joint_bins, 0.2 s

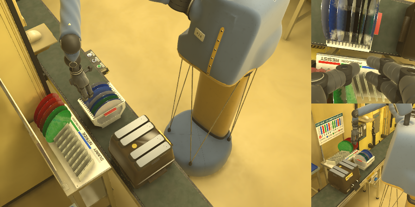R joints 112 57 -119 115 -72 8 60, 676 -364 336, 1 8 -100, 8 99 8, 9, tips 0 -17 177, 15 15 178, -15 15 178. Torso joints 853. Base. Camera 1188 581 1811, -41 -36 -84, -68 73 2

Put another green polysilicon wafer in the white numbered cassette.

128 113 126 95 128 140 91 15 128 128 128 128 128 128 128 128 128 128 128 128 128
